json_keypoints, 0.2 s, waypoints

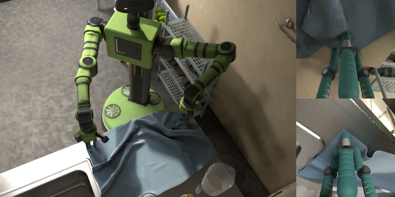R 666 19 928, 23 11 -97, -86 -44 -26, 27. L 332 404 924, 0 1 -100, -9 -100 -1, 27. Camera 1068 389 2169, -52 -14 -84, -33 94 5
{"right": {"points": [638.0, 6.0, 1043.5, 686.3, 29.6, 933.7, 645.8, 9.1, 921.5]}, "left": {"points": [332.1, 403.4, 1044.4, 329.8, 380.9, 924.2, 334.0, 427.3, 924.5]}}

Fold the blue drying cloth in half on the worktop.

{"right": {"points": [638.1, 6.9, 1038.1, 680.6, 27.6, 926.5, 651.4, 12.8, 917.8]}, "left": {"points": [334.5, 402.0, 1042.4, 332.8, 384.9, 922.2, 336.0, 420.8, 922.5]}}
